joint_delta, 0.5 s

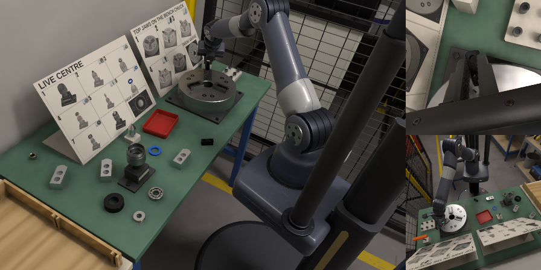R joints 18 58 60 -20 37 39, 684 -248 114, 34 -33 -88, -69 -72 0, 14. Torso joints 529. Base. Camera -177 749 863, 47 -57 -67, -70 -71 11

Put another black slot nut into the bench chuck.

R497500514492489512496 B500500500
